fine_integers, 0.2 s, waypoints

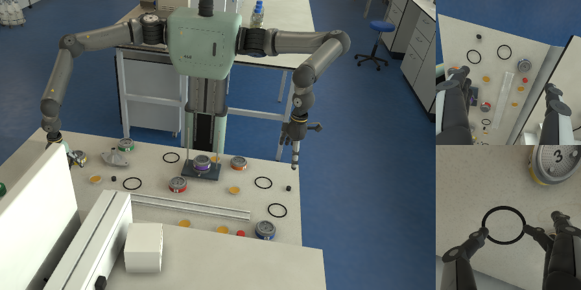R 480 -542 66, -2 0 -100, -65 76 1, 61, tips 0 -45 145, 23 80 144, 0 34 146, -23 81 144. L 483 430 334, 0 -1 -100, 98 18 0, 126, tips 0 76 145, 23 -74 147, 0 -74 147, -23 -74 147. Base. Camera 1661 288 1162, -81 -9 -58, -16 98 7
47970,-54239,6559,10915,-29318,-141,6079,0,-4499,14505,2303,7973,14436,0,3351,14623,-2303,8106,14399,48282,43004,33371,20105,24105,-136,12610,0,7574,14486,2303,-7409,14653,0,-7409,14653,-2303,-7409,14653,0,0,0

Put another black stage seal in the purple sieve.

44711,-44751,11330,10812,-29277,-126,4578,0,-3654,14437,2303,7773,14536,0,1921,14356,-2303,7906,14499,48306,43053,33370,20113,24112,-111,12610,0,7574,14486,2303,-7409,14653,0,-7409,14652,-2303,-7409,14652,7,-20,-2
